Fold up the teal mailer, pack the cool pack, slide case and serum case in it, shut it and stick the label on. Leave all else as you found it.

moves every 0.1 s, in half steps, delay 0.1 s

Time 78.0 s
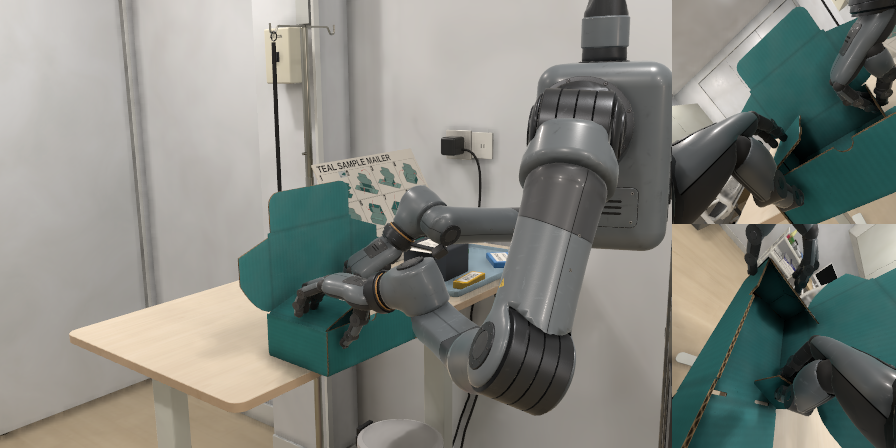C512 R510615596486594531409500459000t516539622i524552624m506552623r487552620e621579622 L495607553458584535567555449074t515496624i528406625m506405625r484410621e546580435

R500496497 L520516525490502497500
R498496496 L514528520487502494500t502495500i500504500m500502500r500502500
L511536518482504493500t502495500i500505500m500503500r500503500
L507540516478506489500i500505500
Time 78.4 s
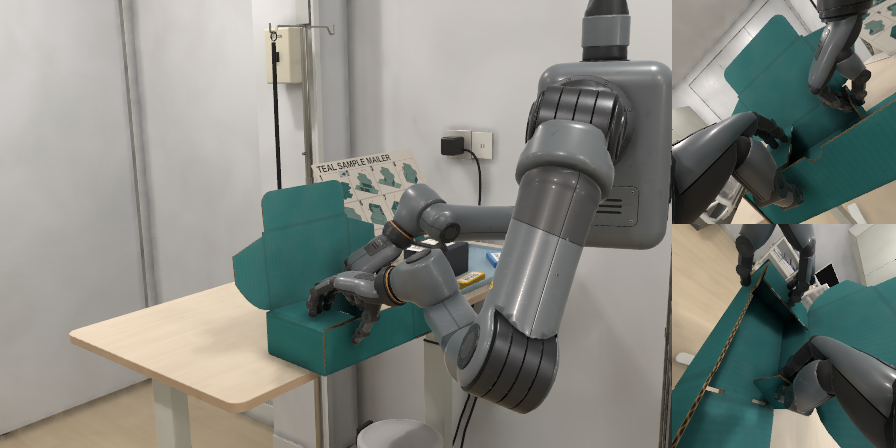C512 R510615596486594531409500459000t516539622i524552624m506552623r487552620e621579622 L500611558460587528567549444068t515493624i527411625m506407625r484412621e544582441

L498546512475508484500t501497500i500502500m500502500
L489544504473512479500t501499500
L483534489470518480500t501498500i500502500m500502500r501507500
L484522479472520484500t501499500
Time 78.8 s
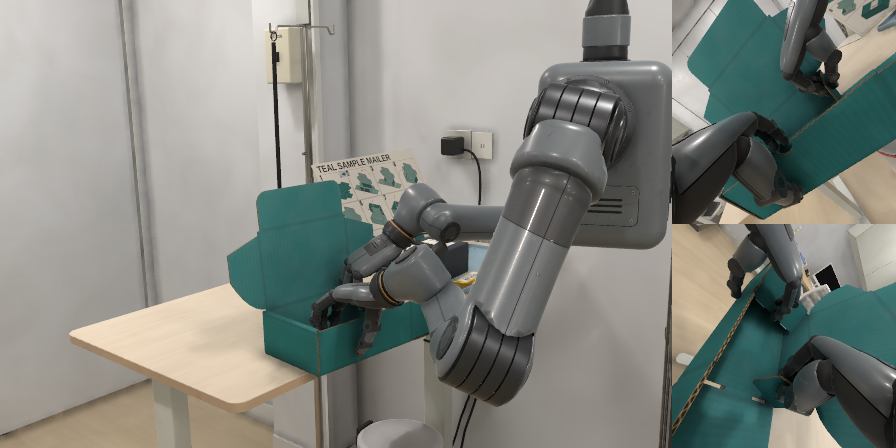C512 R510614596486594531409500459000t516539622i524552624m506552623r487552620e621579622 L500619559472595513566529431062t516491624i527414625m506410625r484414621e535580445

L490510484482514490500t500505500i500498500m500501500r500496500
Lt500508500i501494500m500497500r499490500
Lr499488500
Lt500504500m500497500r499492500
